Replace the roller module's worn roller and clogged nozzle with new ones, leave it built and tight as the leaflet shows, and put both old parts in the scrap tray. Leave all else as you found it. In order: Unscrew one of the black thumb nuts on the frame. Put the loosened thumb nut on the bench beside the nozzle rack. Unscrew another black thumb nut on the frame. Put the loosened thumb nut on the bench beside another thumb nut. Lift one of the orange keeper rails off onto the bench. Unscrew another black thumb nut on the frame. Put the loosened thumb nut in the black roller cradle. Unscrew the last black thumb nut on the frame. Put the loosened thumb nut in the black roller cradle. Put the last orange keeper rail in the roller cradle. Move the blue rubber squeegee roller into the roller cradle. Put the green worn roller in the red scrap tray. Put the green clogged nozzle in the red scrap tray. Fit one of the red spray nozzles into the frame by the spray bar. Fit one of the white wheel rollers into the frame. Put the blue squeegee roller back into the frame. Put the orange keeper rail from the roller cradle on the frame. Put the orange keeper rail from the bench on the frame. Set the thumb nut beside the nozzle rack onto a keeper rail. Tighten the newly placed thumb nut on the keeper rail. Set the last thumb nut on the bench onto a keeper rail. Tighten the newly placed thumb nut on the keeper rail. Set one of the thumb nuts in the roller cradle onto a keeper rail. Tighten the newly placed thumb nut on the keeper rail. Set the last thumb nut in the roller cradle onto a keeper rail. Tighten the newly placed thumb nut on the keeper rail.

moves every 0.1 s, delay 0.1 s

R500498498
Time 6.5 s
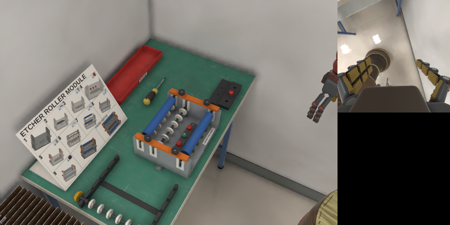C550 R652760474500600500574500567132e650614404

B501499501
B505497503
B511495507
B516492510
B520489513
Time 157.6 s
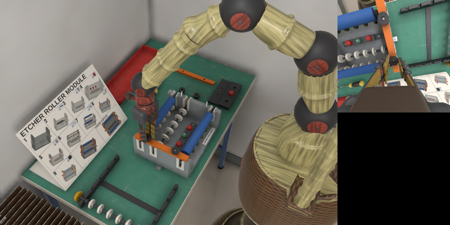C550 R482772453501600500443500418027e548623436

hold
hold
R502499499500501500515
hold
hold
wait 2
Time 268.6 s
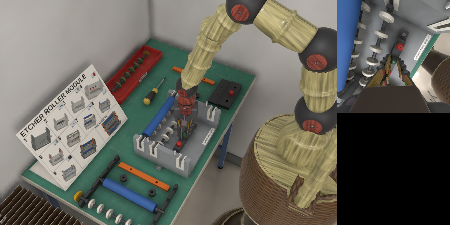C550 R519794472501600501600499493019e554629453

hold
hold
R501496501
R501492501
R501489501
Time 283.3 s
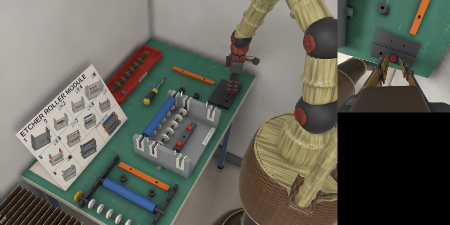C550 R576794539500600500515500599036e591633491

R501511499
R500510498
R500510498
R501506498
hold
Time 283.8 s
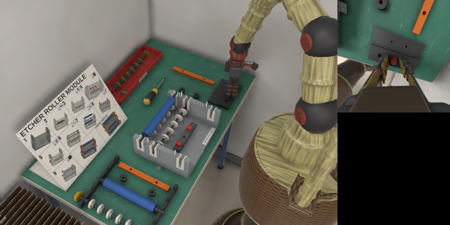C550 R576801539500600500515500599036e590638495

hold
hold
R500498499500500500474
hold
hold
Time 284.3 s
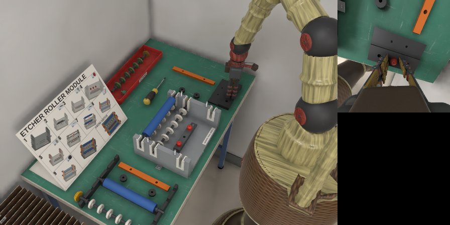C550 R576801539500600500515500599036e590638495

hold
hold
hold
hold
hold
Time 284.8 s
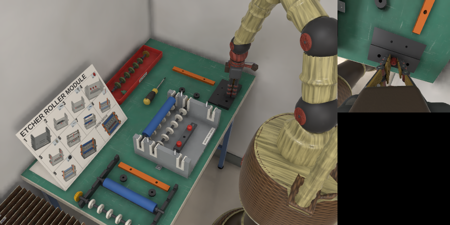C550 R576801539500600500515500599019e590638495

hold
hold
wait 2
R500495499
R500491499
R500489499
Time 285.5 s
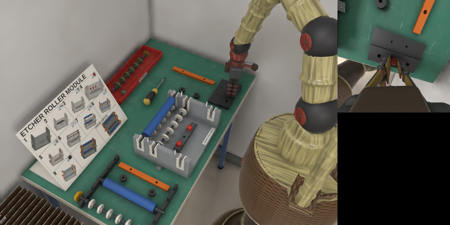C550 R576801539500600500515500599019e590638495

R501489499
R501489499
R500490499
hold
R500497499
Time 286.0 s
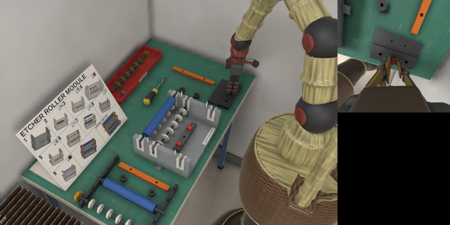C550 R576796539500600500515500599019e591634492

hold
hold
R496480494501497501500
R491462489501494501500
R488454487500492500500
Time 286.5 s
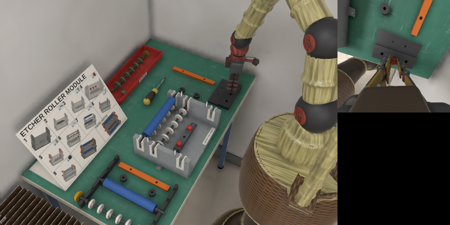C550 R575790538499600501512499599019e591632490

R489456487499492499500
R488457489499492500500
R487460488499492500500
R482472481499492500500
R476484473499492500500
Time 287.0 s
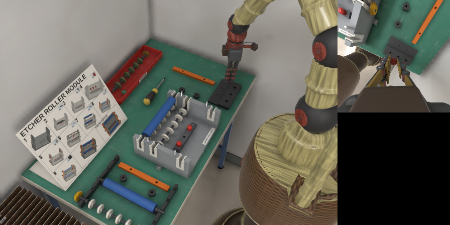C550 R568768531499600501497499600019e592616474

R473490469499491500500
R474491469500490500500
R474491470500490501500
R474491470499491501500
R475493469499492501500
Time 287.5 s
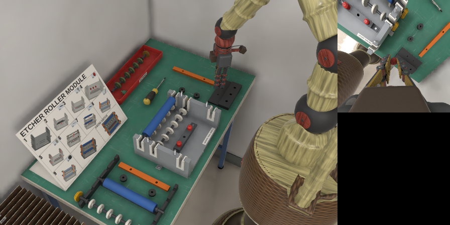C550 R553764516500600501480499598019e588611463

R475497468499492500500
R475499467499492500500
R474499467499492501500
R475499467499492501500
R476500467499493501500
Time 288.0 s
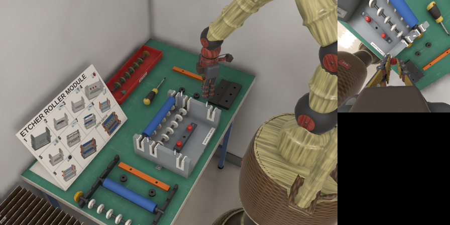C550 R539763499500600500466500594019e583610454

R475500467499493501500
R475501468500492501500
R477508469500493501500
R479517469499494501500
R479522470499494501500
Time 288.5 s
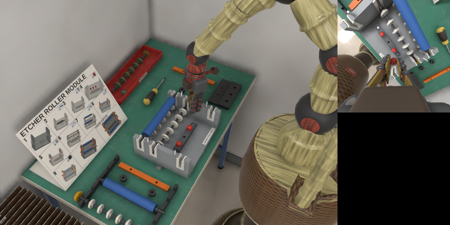C550 R526766481500600501454499589019e576610447

R481523472499495501500
R489523482499497501500
R498523494
R502522501
R502520502
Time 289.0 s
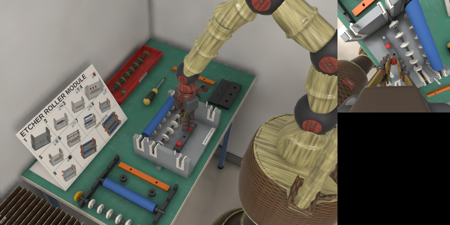C550 R519779472499600500449500586019e564617447

R501512500
hold
R501498500
hold
hold
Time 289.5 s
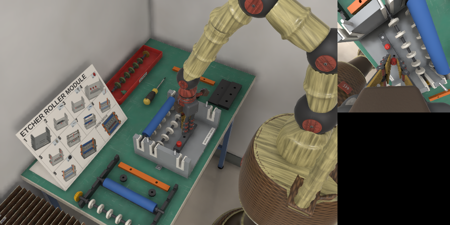C550 R519783472499600500449500586019e561621449

hold
R501499502
R501499502
hold
hold
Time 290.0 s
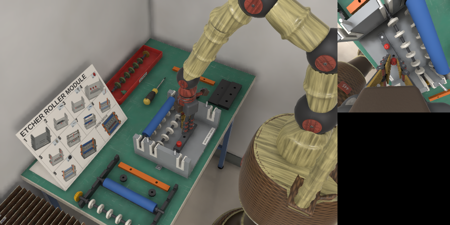C550 R519784472499600500449500586019e561621449

R502503501
R502508501
R501511501
R502510500
R502509500
R502509500
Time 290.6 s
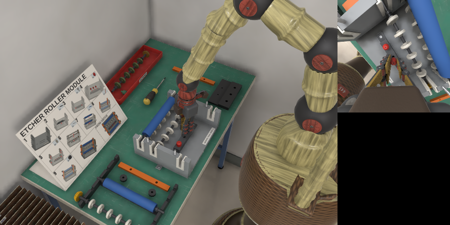C550 R519788473499600500449500586019e558624451

R502507500
R501504501
R501503501
R501503500
R501503500
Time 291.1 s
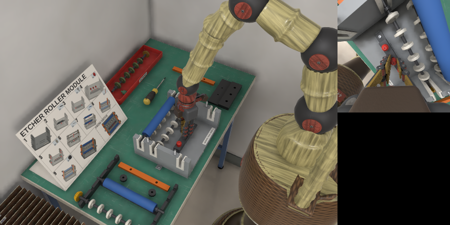C550 R519792473499600500449500586019e556627453

R501503500
hold
hold
R501501500
R501500500
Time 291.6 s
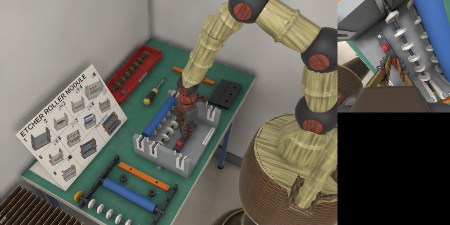C550 R519793473499600500449500586019e555628453

R501499500
hold
R502500499
hold
R502501499
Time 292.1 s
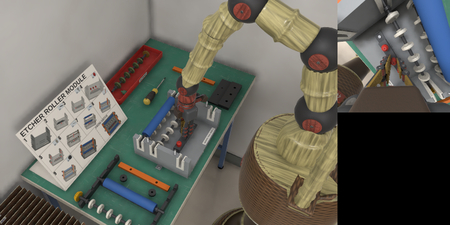C550 R519793473499600500449500586019e555628453

R502502499
R502503499
R502503500
hold
hold
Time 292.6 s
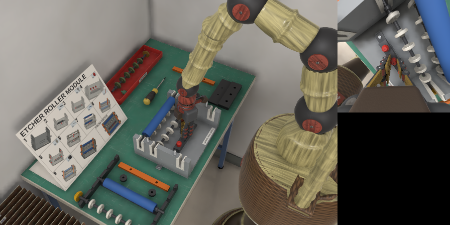C550 R519794472499600500449500586019e555628453

hold
R502501500
R502503500
R502504500
R502505501
R502505500
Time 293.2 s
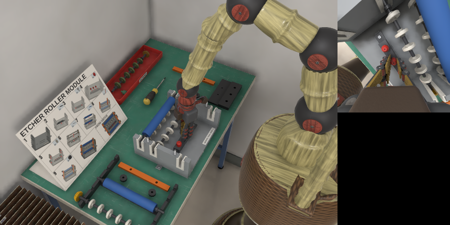C550 R519795472499600500449500586019e554629453

R502506500
hold
hold
hold
R502503500500512500500
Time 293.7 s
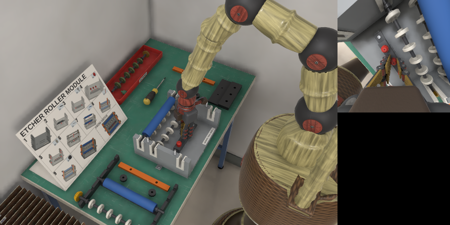C550 R519796472499600500449500586019e554630453

R502502500500524500500
R502502500500529500500
R502502500500530500500
R502502500500530500500
R502502500500529500500
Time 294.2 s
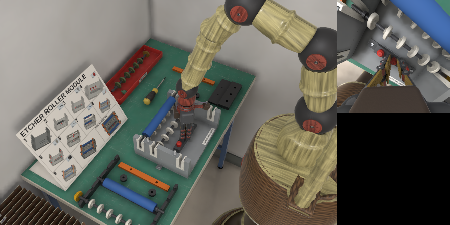C550 R519796472499600500485500599019e553630453

R502502500500529501500
R502502500500528501500
R501502500500518500500
hold
hold
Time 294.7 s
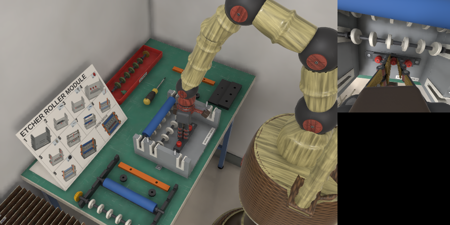C550 R519796472500600501532499595018e553630453

hold
R501503500500513501500
R501503500500525501500
R501503500500529501500
R501503500500529500500
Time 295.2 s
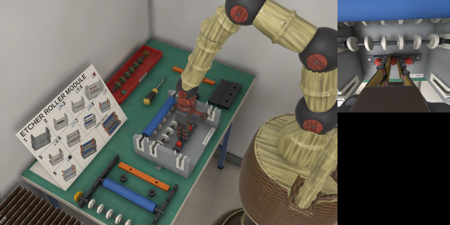C550 R519796472500600501553500585018e553630453

R501503500500530500500
R501503500500530501500
R501503500500529501500
R501503499500527501500
R501503499500518500500
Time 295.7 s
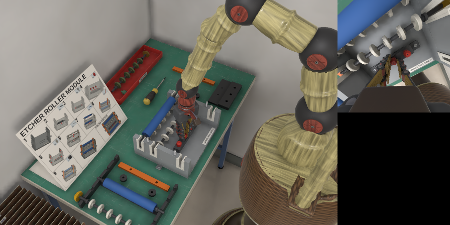C550 R519796472500600501589500546018e553630454

hold
hold
R501503500500501501500
hold
R501503499500503501500
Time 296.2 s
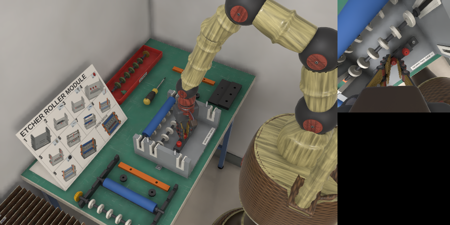C550 R519796472500600501593500536018e553630453

R501502499500515500500
R501502499500528500500
R501502499500534500500
R501502499500535501500
R501502500500535501500
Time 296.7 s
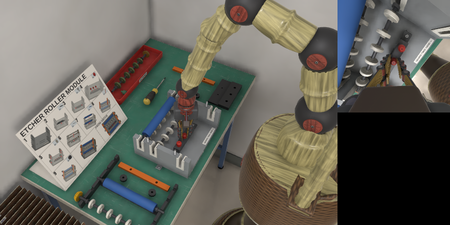C550 R519796472501600501600499496018e553630453

R501502500500535501500
R501502500500536500500
R500502500500533500500
R500502500500521500500
R500502500500508501500
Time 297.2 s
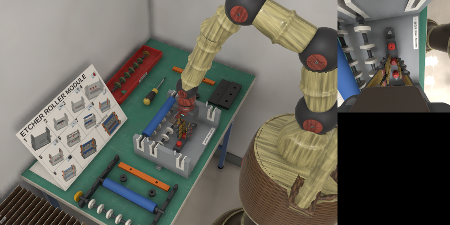C550 R519796472501600501580499440018e553630453

hold
hold
R500501500
R500499500
R500498500
R500496500
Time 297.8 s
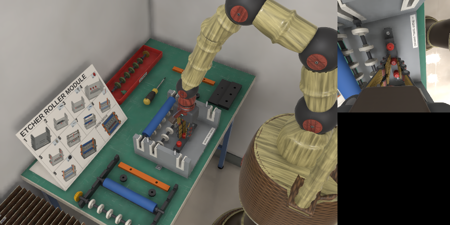C550 R519796472501600500578500437018e554630453

hold
hold
R500496500500500500514
R501497500500500500510
hold
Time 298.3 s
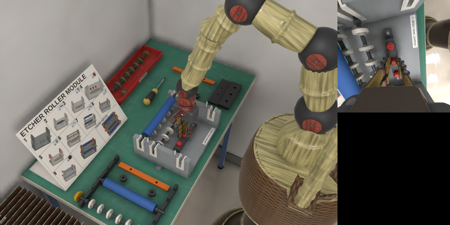C550 R519796472501600501578499437018e554630453

hold
R501498500
hold
hold
hold
hold
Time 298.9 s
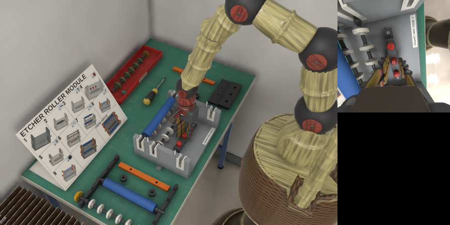C550 R519795472501600501578500437029e554630453

hold
hold
R502498500
R502498499
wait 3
R501490501
R501481501
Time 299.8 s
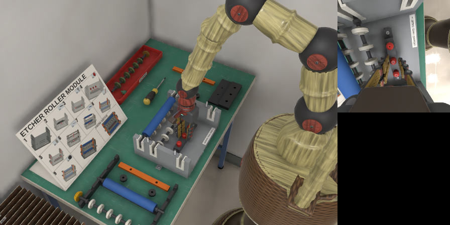C550 R519795471501600501578500437029e554629453

R501477500
R502478500
R501478501
R501480501
R502488500
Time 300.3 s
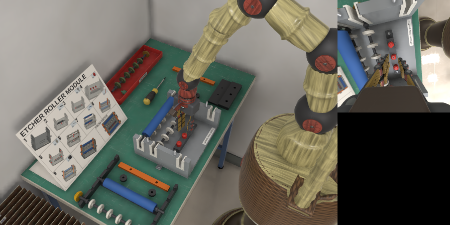C550 R519784472501600501578500437029e560622450

R501495500
hold
hold
R501507501
R501516501
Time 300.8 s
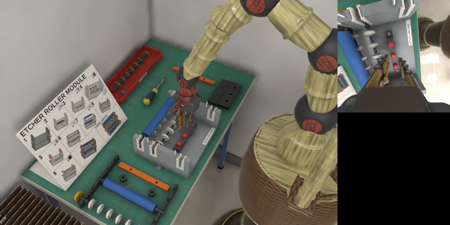C550 R519782472501600501578500437029e562620449

R501520501
R501519501
R502519501
R502518500
R502510500
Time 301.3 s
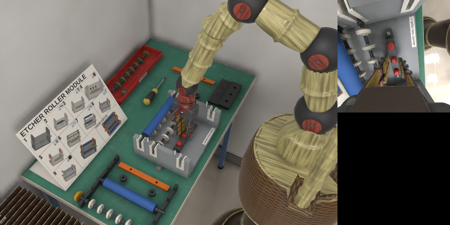C550 R519794472501600500578499437029e555627452

hold
hold
hold
R501499500500500501481
hold
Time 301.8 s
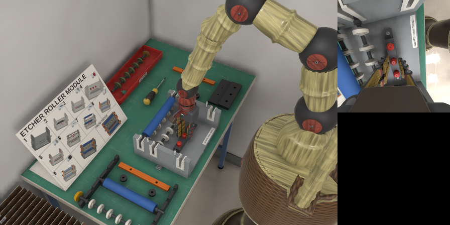C550 R519795472501600501578500437029e554629453

hold
hold
hold
hold
hold
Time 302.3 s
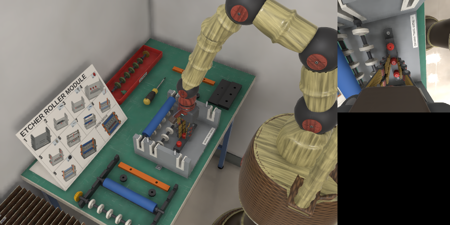C550 R519796472500600501578500437020e554630453

hold
hold
hold
R501498500500500500500
hold
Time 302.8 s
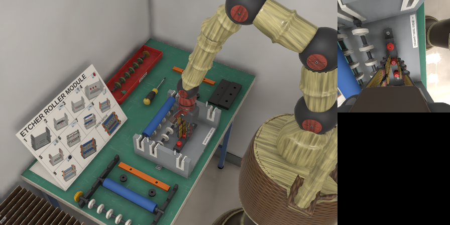C550 R519796472500600501578500437019e554630453

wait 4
R500498500
hold
hold
R500498500500507500500
R500498500500515500500
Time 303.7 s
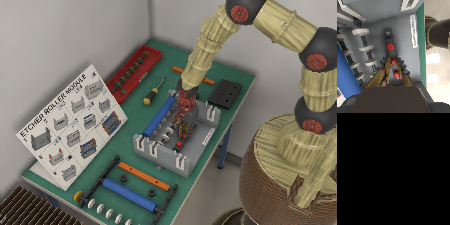C550 R519796472501600501577500436018e554630453

R501498500500518501500
R501498500500516501500
R501498500500510500500
hold
hold
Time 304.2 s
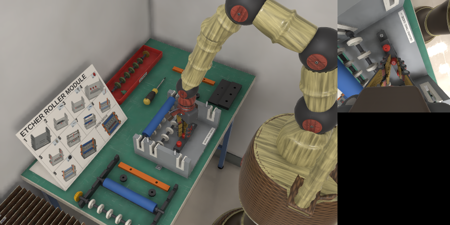C550 R519795472501600501559500419018e554630453

R501497500
R500496500
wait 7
R501497501500500501515
R501498501500500501510
hold
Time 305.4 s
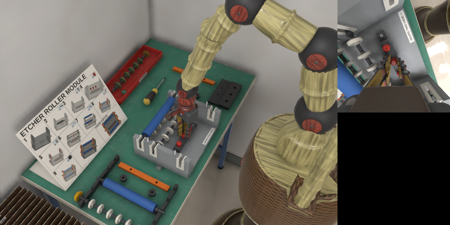C550 R519795472501600501559500419018e554629453

hold
hold
hold
hold
hold
hold
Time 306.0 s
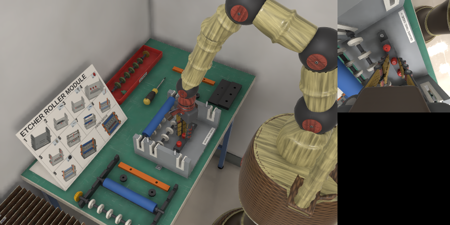C550 R519795472501600501559500419029e554629453

hold
R501490500
R501480500
R501476500
R502477500
R501478500
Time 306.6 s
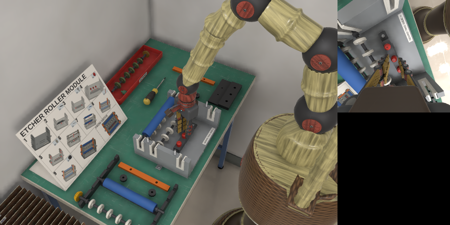C550 R519789472500600501559501419029e558625451

R500478500499499500500
R497478494499494500500
R492476489500488500500
R490476486500485499500
R490476485500485499500
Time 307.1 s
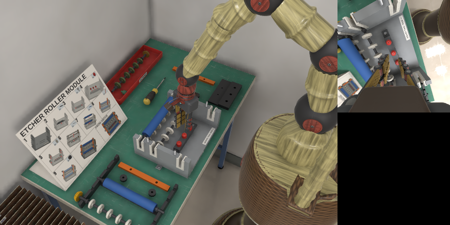C550 R517777469500600501566500425029e564617446

R490476486500485500500
R490478485499484500521
R487486480499484500500
R482495475499483500500
R480499472500483500500
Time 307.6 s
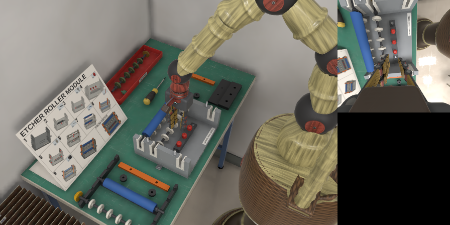C550 R510766460500600501585500448029e567612439

R479499471500483500500
R480499472499483500500
R481499473499483501500
R481498473499483501500
R480498472499483501500
